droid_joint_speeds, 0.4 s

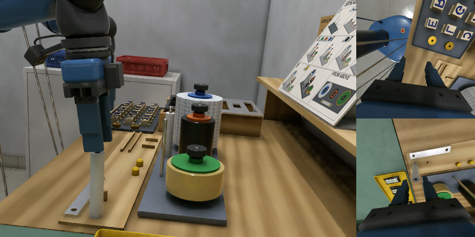R joints 30 -7 107 4 -93 -30, 382 -373 139, 14 0 -99, 0 100 0, 38. L joints -34 -24 111 0 -87 -51, 247 106 83, -1 1 -100, 99 10 -1, 52. Torso joints 843. Base. Camera 525 -860 303, -5 97 -24, 99 7 8

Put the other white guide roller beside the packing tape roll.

[-0.01, -0.01, -0.08, 0.00, 0.09, 0.02, 0.60, 0.00, 0.00, 0.00, 0.00, 0.00, 0.00, 0.45, 0.000, 0.000, 0.000, 0.000]
